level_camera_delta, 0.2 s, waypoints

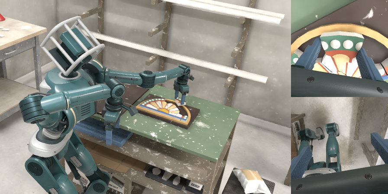R -63 828 1126, 0 100 0, -20 0 -98, 110. L 303 1068 1851, 0 100 0, 43 0 -90, 65. Base. Camera 1965, 4 50 87, 100 -8 0

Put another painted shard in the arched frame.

R500500500 L496507497500493500492 B500500500
